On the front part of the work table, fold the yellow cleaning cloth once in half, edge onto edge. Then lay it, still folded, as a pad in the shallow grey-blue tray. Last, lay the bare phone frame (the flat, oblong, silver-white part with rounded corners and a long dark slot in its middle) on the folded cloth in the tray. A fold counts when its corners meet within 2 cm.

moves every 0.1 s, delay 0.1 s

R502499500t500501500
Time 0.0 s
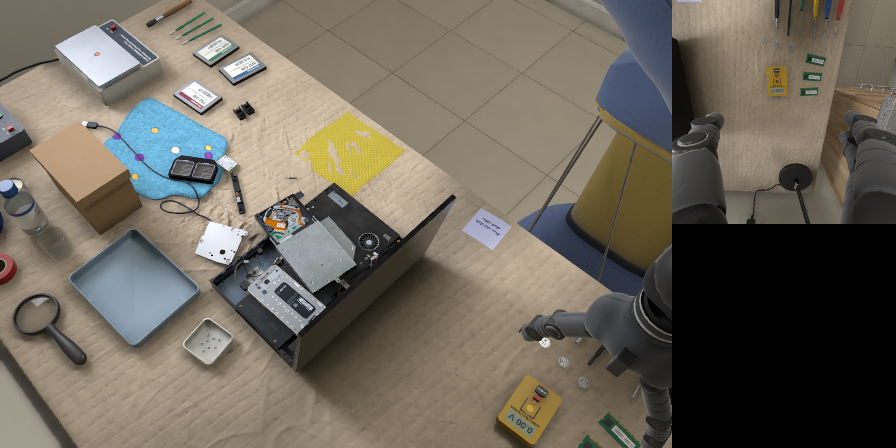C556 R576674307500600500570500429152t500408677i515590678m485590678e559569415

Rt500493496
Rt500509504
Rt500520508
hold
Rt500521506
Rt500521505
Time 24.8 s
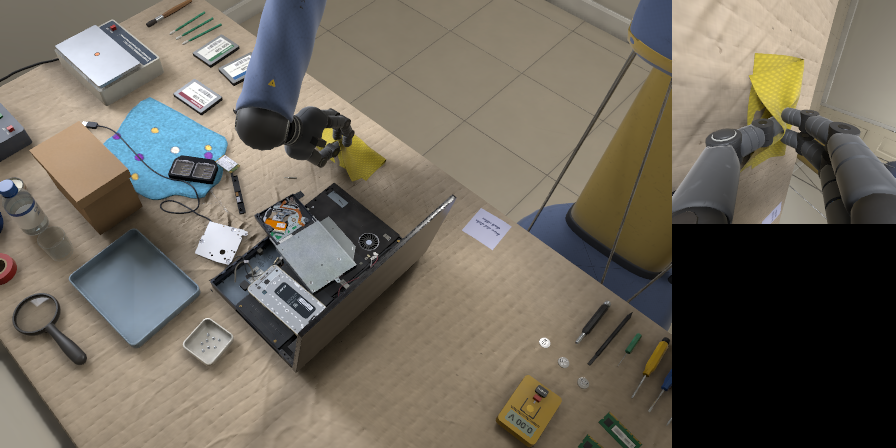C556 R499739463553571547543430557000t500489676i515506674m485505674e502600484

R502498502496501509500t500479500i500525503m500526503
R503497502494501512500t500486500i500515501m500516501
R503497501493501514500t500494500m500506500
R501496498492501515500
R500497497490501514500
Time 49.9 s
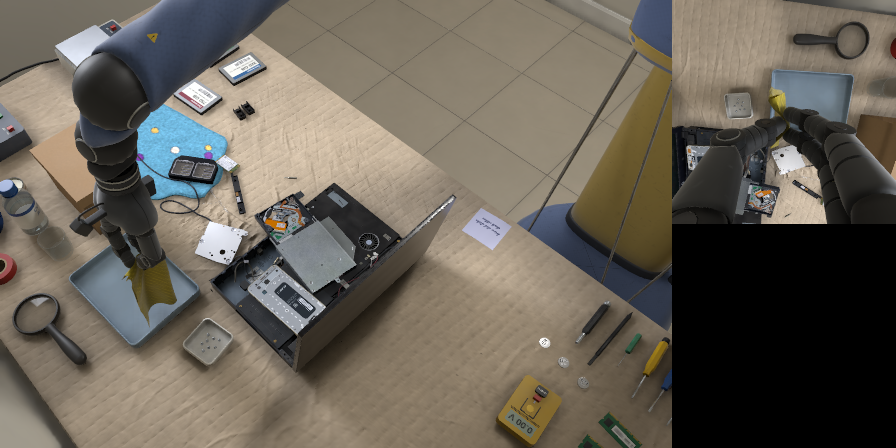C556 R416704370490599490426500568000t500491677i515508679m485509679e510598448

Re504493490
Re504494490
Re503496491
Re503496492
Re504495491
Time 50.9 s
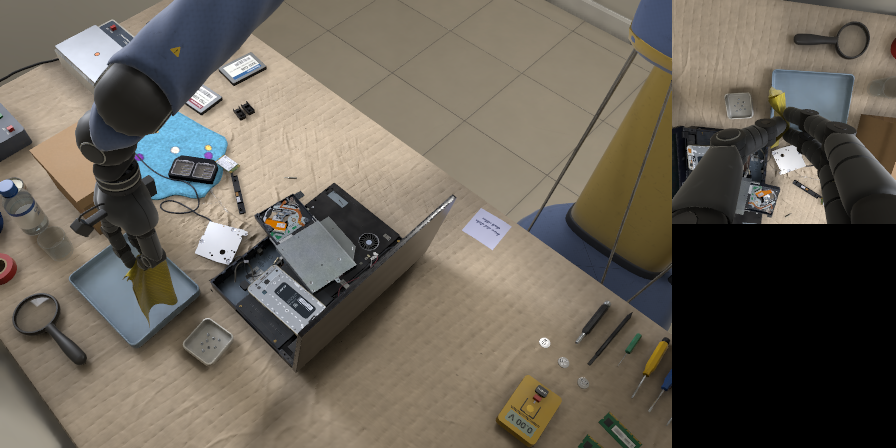C556 R416704370490599490426500568000t500491677i515508679m485509679e511586447

hold
Re502510493
hold
Re502513493
Re502514493
R502498501e502516494
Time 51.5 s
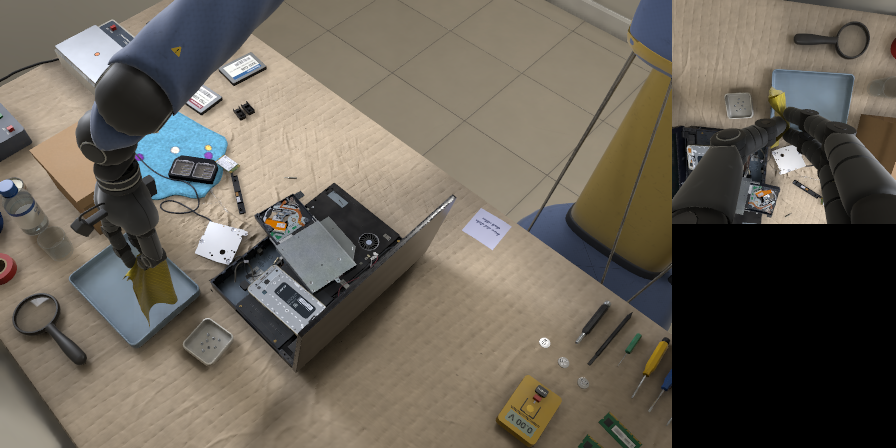C556 R416704370490599489426500568000t500491677i515508679m485509679e511587447

Re503515493
Re503516492
Re503515492
Re503515492
Re504516491
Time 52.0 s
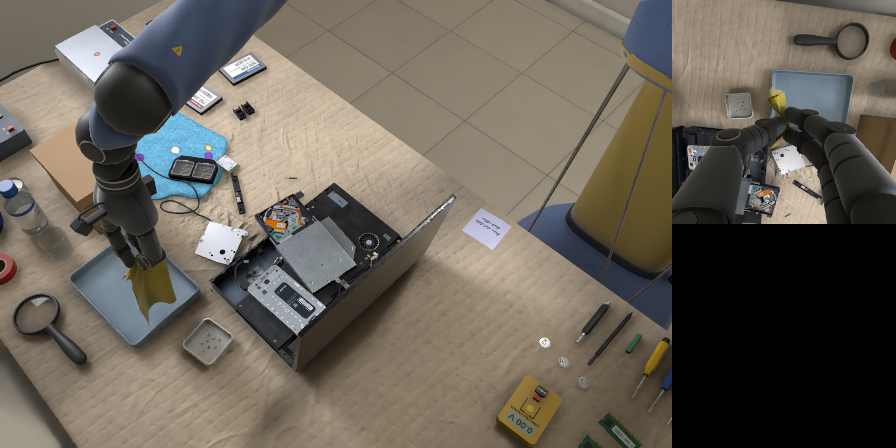C556 R416704370490599489426500568000t500491677i515508679m485509679e511590448

Re504518492
Re504519492
Re504520492
Re504519491
Re504519490
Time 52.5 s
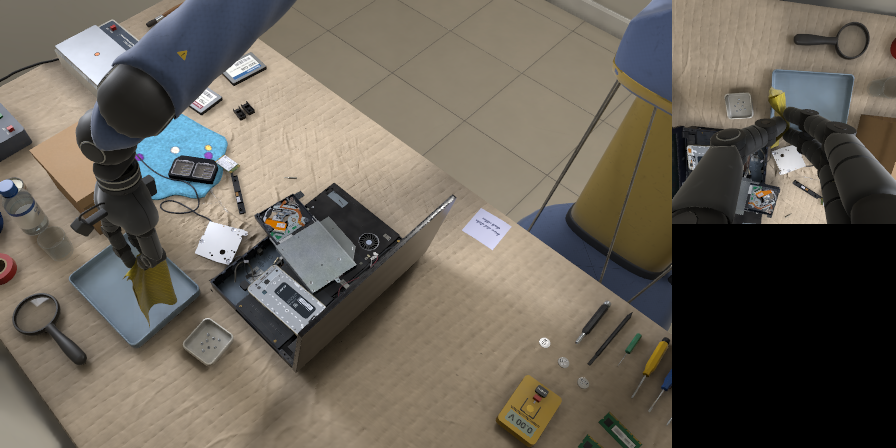C556 R416704370490599489426500568000t500491677i515508679m485509679e512594449

Re504519490
Re504519490
Re504518490
Re504518490
Re504518489
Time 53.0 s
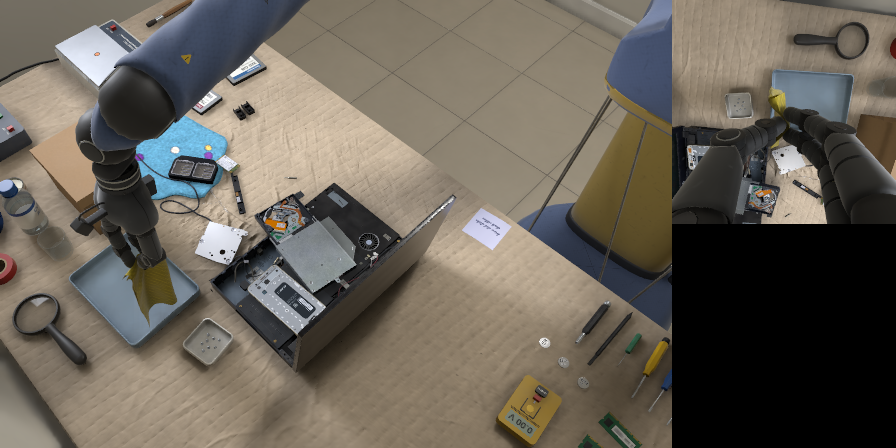C556 R416704370490599489426500568000t500491677i515508679m485509679e514599449

Re504519489
R502499500e505519489
Re504517489
hold
Re501511491
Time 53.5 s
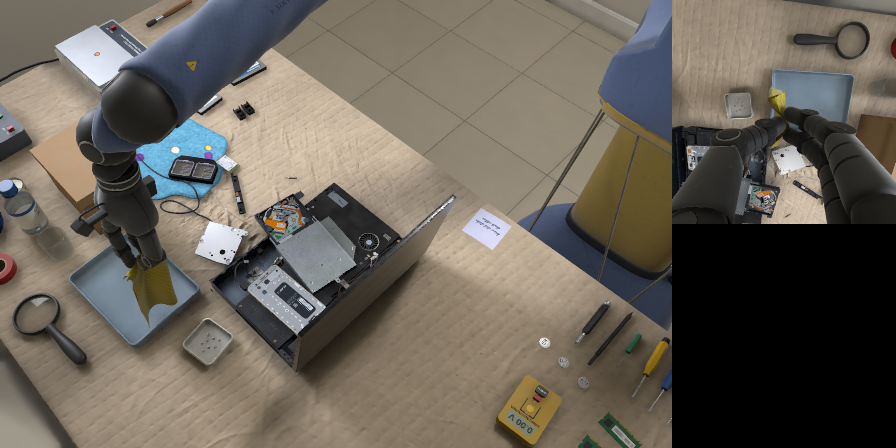C556 R416704370490599489426500568000t500491677i515508679m485509679e516604448

hold
hold
hold
hold
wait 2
R499507502
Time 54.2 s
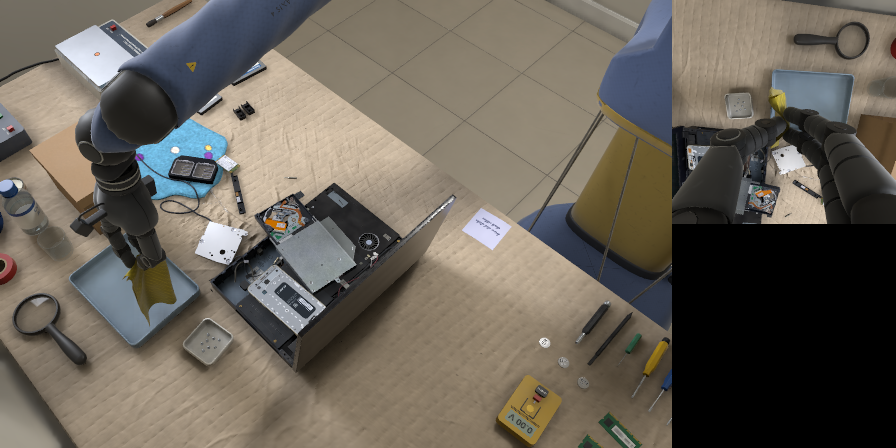C556 R416704370490599489426500568000t500491677i515508679m485509679e516605447

R497515503
R495521504
R494521505501500501500
R494520507502500502500
R493519508502501503500
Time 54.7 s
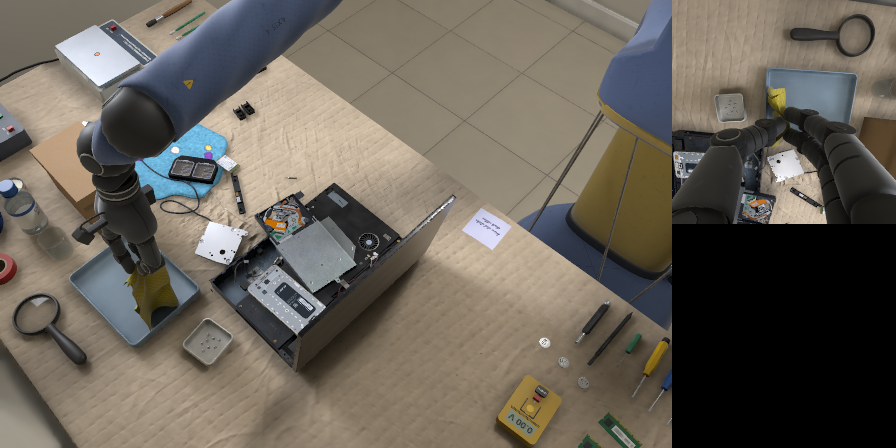C556 R413712371490599490426499568000t500491677i515508679m485509679e515611446

R492518510503501504500
R490517511504501505500
R490516511504501506500e500524487
R490516512505501506500e499528490
R489516513505501506500
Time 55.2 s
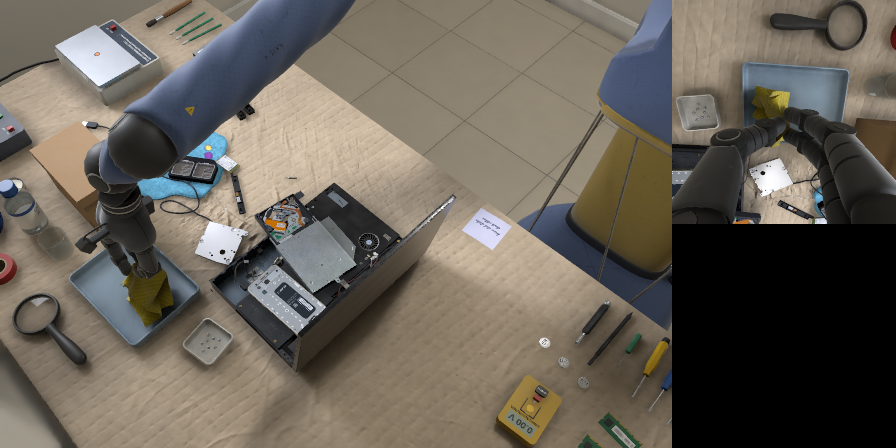C556 R408723376483599496428490568000t500491677i515508679m485509679e514617444

R489515513505501506500
R489515513505501506500
R489514512505501506500e502528486
R488514513505501506500e502531486
R488514513505502506500e503529485
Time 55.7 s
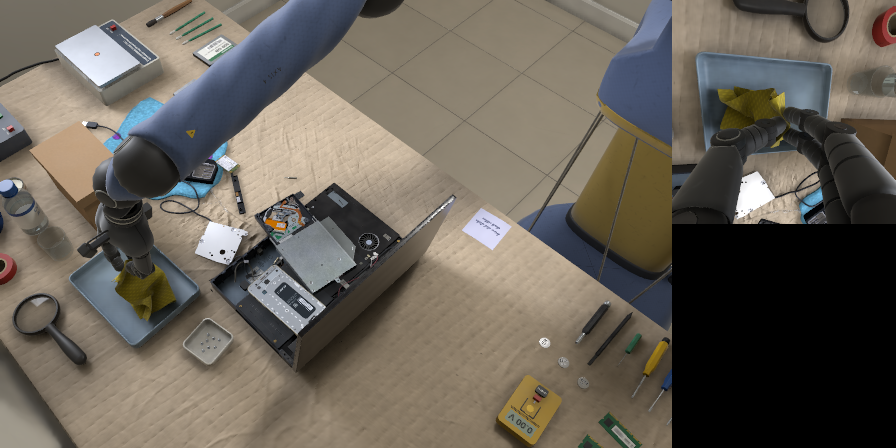C556 R400731383474596506430477568000t500491677i515508679m485509679e513626442

R489514513506501507500e504526485
R490514512506501507500e504527485
R492514510505501506500e504531485
R494512508503501504500e503532487
R498507505502500503500e503525490
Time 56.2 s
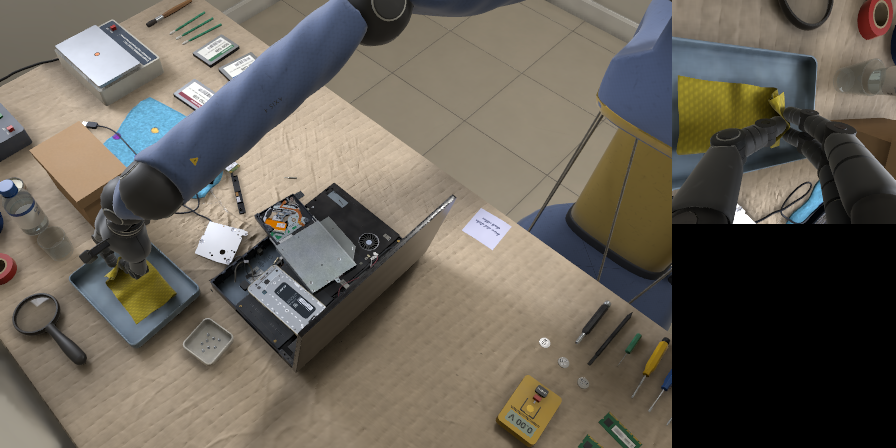C556 R393740389464592515435464567000t500491677i515508679m485509679e514635438

Re502518492
hold
hold
R502500502
hold
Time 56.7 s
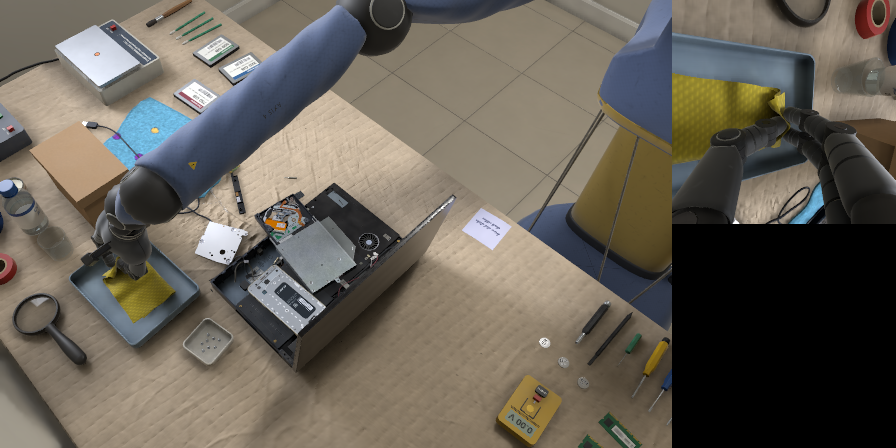C556 R392742390462591517436461566000t500492677i515509679m485509679e514638437

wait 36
R505499500
R507499499
R508498499
R509498499
R509498499
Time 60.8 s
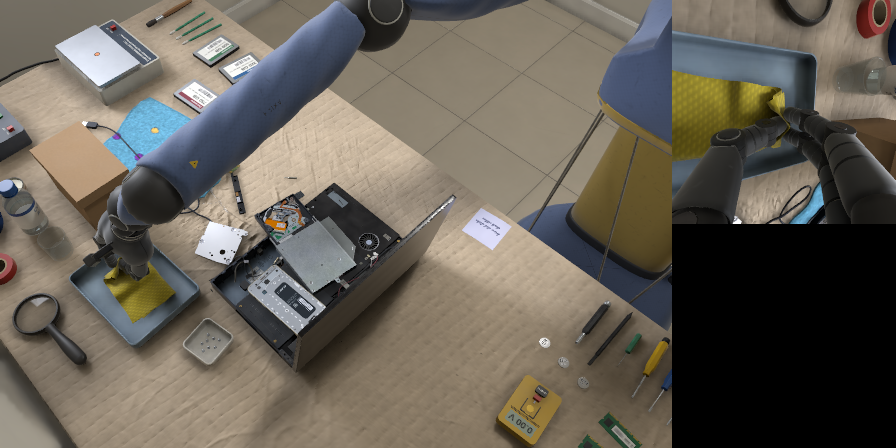C556 R393742390462591517436461566000t500492677i515509679m485509679e513637439

R509498498
R508498497
R508497498
R506498499
hold
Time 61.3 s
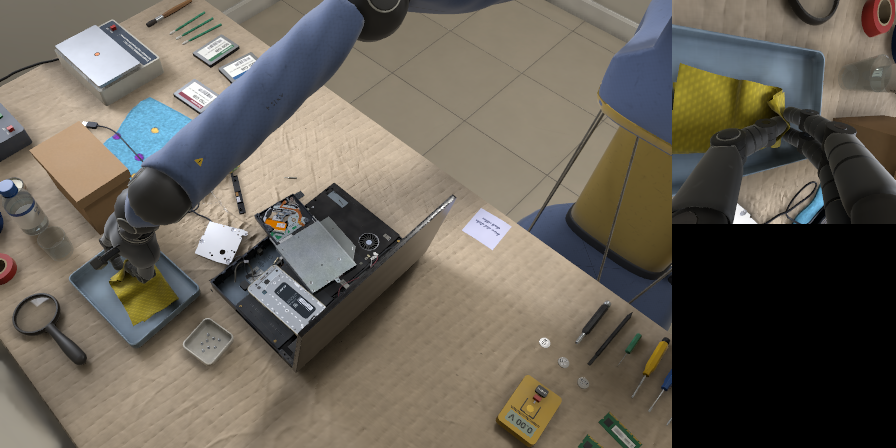C556 R397741389462591517436461566000t500492677i515509679m485509679e513634441

hold
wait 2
R502497501
R502496501t500506496i500494496m500495497
R502495501t500494499i500505498m500506499
R502494501t500483500i500515499m500515500
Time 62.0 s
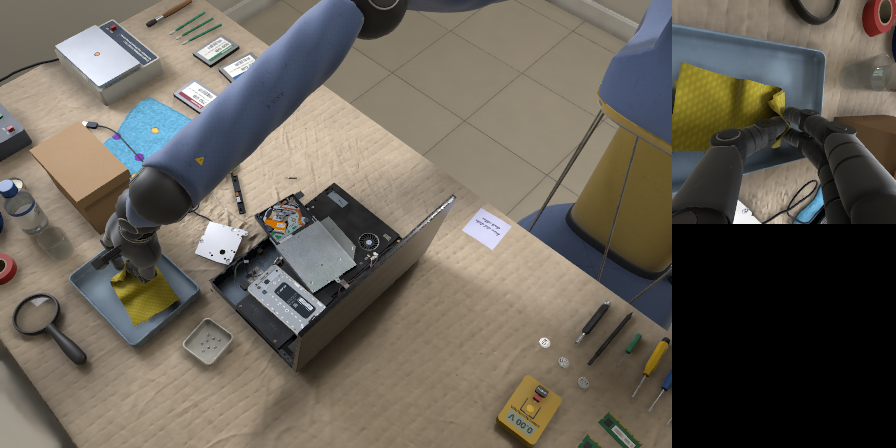C556 R397741389462591517436461566000t500491677i515508679m485509678e513633441

R502494501t500481501i500518500m500517501
R502494501
R502494501
R502494501i500502500
R502493501
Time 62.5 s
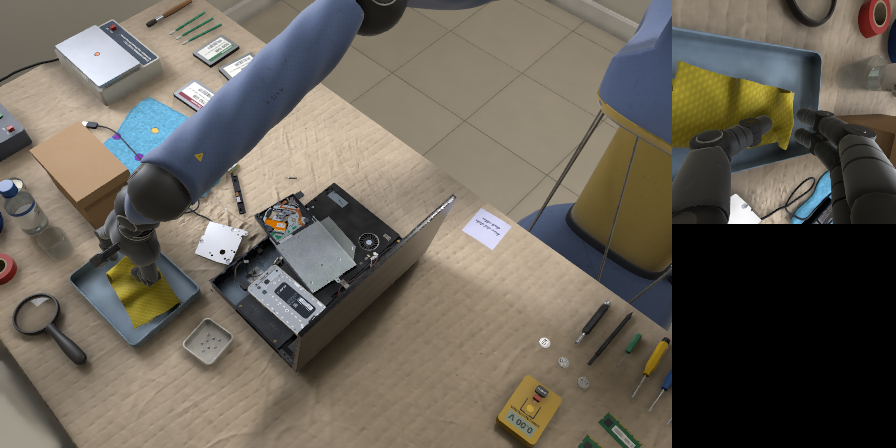C556 R397739389462591517436461566032t500472677i515526678m485526679e512632442

R502492500
R502486500
R503481499
R506477492499500501500
R510477483497500501500
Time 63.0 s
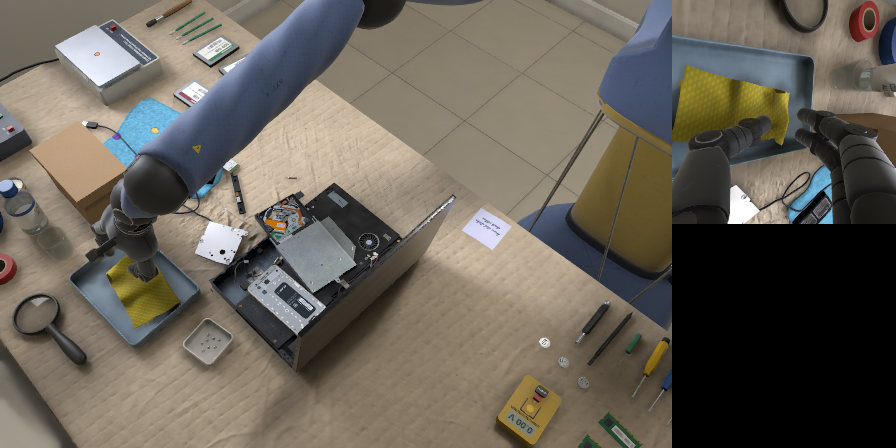C556 R397734388462591517436461566033t500472677i515527678m485527679e513628442

R513480475496500502500
R514485472496500503500
R514487470496500503500
R514488471496500503500
R512490475497500502500
